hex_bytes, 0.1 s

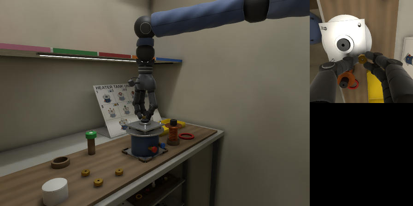R -40 187 778, 0 100 0, -64 0 77, 14, tips 0 -19 177, 15 18 178, -15 17 178. Base. Camera 344, 0 17 99, 100 -1 0

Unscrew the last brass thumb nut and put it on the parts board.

8038008048008045B4FFF80080C7EE8007ED7F78007EE7FE800800800
